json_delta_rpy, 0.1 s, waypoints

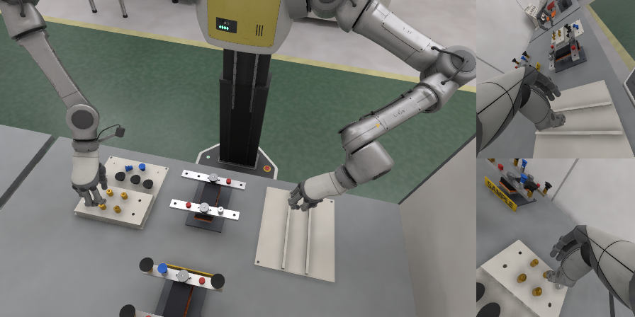R 637 -302 112, 1 -1 -100, 98 18 1, 30, tips 15 28 134, 26 73 135, 7 74 135, -11 44 71. L 540 295 134, 0 0 -100, -37 93 0, 40, tips 14 -23 134, 26 -79 135, 7 -79 135, -11 -43 71. Base. Camera 968 138 860, -59 -8 -80, -20 98 5

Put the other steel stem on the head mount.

{"right": {"position": {"x": 6.9, "y": -65.5, "z": -12.6}, "rotation": {"roll": -0.4, "pitch": -1.8, "yaw": 1.6}, "grip": 0.30, "thumb": {"thumb_x": -0.5, "thumb_y": 0.2, "thumb_z": 0.0}, "ring": {"ring_x": 0.0, "ring_y": 0.1, "ring_z": -0.8}}, "left": {"position": {"x": 0.4, "y": 0.4, "z": -0.3}, "grip": 0.39, "thumb": {"thumb_x": -0.1, "thumb_y": 0.9, "thumb_z": -0.2}, "index": {"index_x": 0.0, "index_y": -0.1, "index_z": 0.0}, "middle": {"middle_x": 0.0, "middle_y": -0.1, "middle_z": 0.0}, "ring": {"ring_x": 0.0, "ring_y": 0.0, "ring_z": 0.1}}, "base": {"forward": -0.1, "left": -0.1, "turn_left": 0.0}}
